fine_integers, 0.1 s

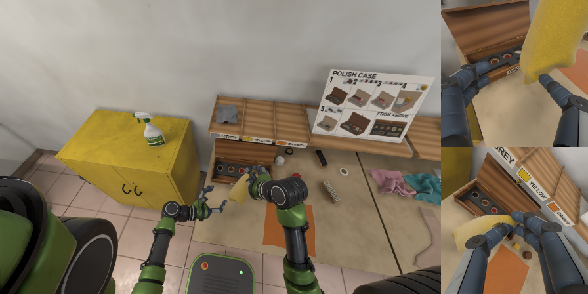R 457 -79 1193, 81 7 -59, 47 -67 57, 0, tips 0 -6 147, 12 4 147, -12 3 148. L 414 71 992, 78 -50 -37, -57 -82 -9, 73, tips 0 46 145, 12 -44 147, -12 -44 146. Base. Camera 104 11 1811, 59 9 -80, 14 -99 0
45744,-7935,119292,23169,10687,12206,0,0,-617,14672,1152,401,14733,-1151,324,14757,41420,7088,99173,22718,-7876,15826,7284,0,4566,14521,1151,-4407,14657,-1152,-4449,14645,0,0,0

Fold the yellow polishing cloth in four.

45752,-7916,119287,23173,10687,12206,0,0,586,14121,1151,-426,14357,-1151,-567,14369,40892,6709,99106,21823,-6974,15812,7318,0,4622,14525,1151,-4421,14674,-1152,-4458,14638,2,9,0
